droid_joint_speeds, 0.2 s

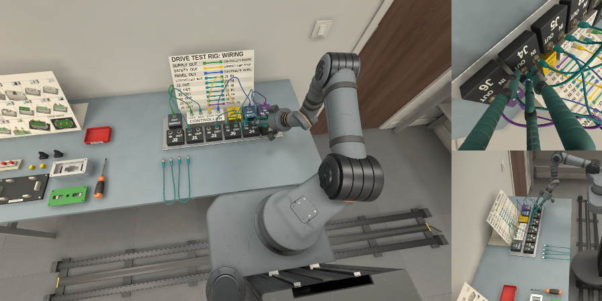R joints 66 -54 72 112 -32 -52 35, 582 -83 72, 54 41 -74, -30 91 29, 28. Torso joints 889. Base. Head -8 62. Camera 3 160 904, 46 -7 -88, -14 -99 0

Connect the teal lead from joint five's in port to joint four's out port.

[0.06, -0.02, -0.07, 0.09, -0.03, -0.02, -0.07, 0.76, 0.000, 0.000, 0.000, 0.00, 0.00, 0.00]
